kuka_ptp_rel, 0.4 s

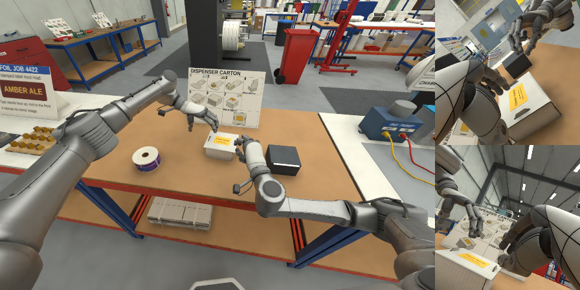R joints 29 49 -67 126 -49 -71 106, 578 -132 984, 79 21 -58, 60 -11 79, 8, tips 17 41 134, 25 65 135, 7 65 135, -11 47 61. L joints 76 26 -56 49 127 -78 -79, 718 -6 970, -9 -33 -94, 32 89 -34, 104, tips 6 31 123, 25 -100 135, 7 -100 135, -11 -102 132. Torso joints 727. Base. Camera 139 -9 1430, 72 -7 -69, -9 -100 0

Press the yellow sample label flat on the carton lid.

R: PTP_REL {A1 0.17, A2 0.49, A3 0.01, A4 2.28, A5 0.75, A6 -1.34, A7 -1.40}
R: GRIP(29.3)
R: SET_thumb({thumb_x -3.5, thumb_y -14.6, thumb_z 0.4})
R: SET_index({index_x 0.4, index_y 9.9, index_z 0.5})
R: SET_middle({middle_x 0.0, middle_y 9.2, middle_z -0.8})
R: SET_ring({ring_x 0.0, ring_y -2.0, ring_z 9.2})
L: PTP_REL {A1 -0.09, A2 1.51, A3 0.51, A4 0.87, A5 0.25, A6 -0.96, A7 0.20}
L: GRIP(72.2)
L: SET_thumb({thumb_x 2.7, thumb_y -22.8, thumb_z 11.0})
L: SET_index({index_x -7.7, index_y -10.7, index_z -0.4})
L: SET_middle({middle_x -0.4, middle_y 53.3, middle_z -50.8})
L: SET_ring({ring_x -0.3, ring_y 59.7, ring_z -59.3})
SET_torso({t1 -1.7})
